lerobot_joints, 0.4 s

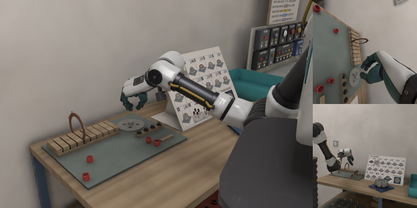R joints 16 18 97 12 -63 -31, 559 -371 146, 28 -42 -86, 90 42 9, 10, tips 15 35 124, 24 59 125, 6 60 125, -10 40 66, -21 39 60. Torso joints 439. Base. Camera 84 389 512, 42 -83 -37, -89 -46 -1
{"j1.pos": 15.8, "j2.pos": 18.2, "j3.pos": 97.3, "j4.pos": 11.6, "j5.pos": -62.8, "j6.pos": -31.4, "grip.pos": 10, "thumb_x.pos": 15.2, "thumb_y.pos": 35.0, "thumb_z.pos": 124.1, "index_x.pos": 23.5, "index_y.pos": 59.4, "index_z.pos": 125.1, "middle_x.pos": 6.3, "middle_y.pos": 59.8, "middle_z.pos": 125.1, "ring_x.pos": -9.7, "ring_y.pos": 39.9, "ring_z.pos": 65.8, "little_x.pos": -21.4, "little_y.pos": 39.0, "little_z.pos": 59.8, "t1.pos": 438.5, "forward.pos": 0.0, "left.pos": 0.0, "turn_left.pos": 0.0}

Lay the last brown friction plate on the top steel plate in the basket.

{"j1.pos": 27.2, "j2.pos": 10.2, "j3.pos": 84.4, "j4.pos": 29.2, "j5.pos": -60.5, "j6.pos": -76.7, "grip.pos": 12, "thumb_x.pos": 15.3, "thumb_y.pos": 33.7, "thumb_z.pos": 124.5, "index_x.pos": 23.6, "index_y.pos": 60.5, "index_z.pos": 125.4, "middle_x.pos": 6.3, "middle_y.pos": 60.9, "middle_z.pos": 125.3, "ring_x.pos": -9.7, "ring_y.pos": 39.6, "ring_z.pos": 65.9, "little_x.pos": -21.2, "little_y.pos": 38.9, "little_z.pos": 60.1, "t1.pos": 438.5, "forward.pos": 0.0, "left.pos": 0.1, "turn_left.pos": 0.0}
